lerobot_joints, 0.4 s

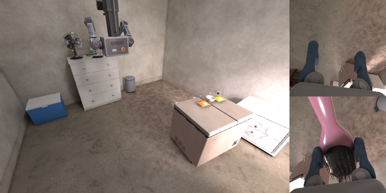R joints 146 4 17 112 15 -35 -57, 383 -170 1074, 0 0 -100, 87 -50 0, 61. L joints 157 -1 16 96 11 -62 5, 413 148 1202, 0 0 -100, 0 -100 0, 72. Torso joints 579. Base. Camera -1525 560 1457, 72 -47 -51, -55 -84 0
{"right_j1.pos": 146.0, "right_j2.pos": 3.8, "right_j3.pos": 16.8, "right_j4.pos": 111.7, "right_j5.pos": 15.1, "right_j6.pos": -35.0, "right_j7.pos": -56.9, "right_grip.pos": 85, "left_j1.pos": 157.5, "left_j2.pos": -1.0, "left_j3.pos": 15.9, "left_j4.pos": 95.5, "left_j5.pos": 11.0, "left_j6.pos": -62.1, "left_j7.pos": 5.3, "left_grip.pos": 100, "t1.pos": 579.4, "forward.pos": 0.0, "left.pos": 0.0, "turn_left.pos": 0.0}

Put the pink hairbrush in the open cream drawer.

{"right_j1.pos": 146.1, "right_j2.pos": 3.8, "right_j3.pos": 16.8, "right_j4.pos": 111.9, "right_j5.pos": 15.2, "right_j6.pos": -34.9, "right_j7.pos": -56.9, "right_grip.pos": 63, "left_j1.pos": 157.6, "left_j2.pos": -1.0, "left_j3.pos": 15.9, "left_j4.pos": 95.7, "left_j5.pos": 11.0, "left_j6.pos": -62.0, "left_j7.pos": 5.4, "left_grip.pos": 100, "t1.pos": 579.4, "forward.pos": -47.0, "left.pos": 21.9, "turn_left.pos": 6.9}
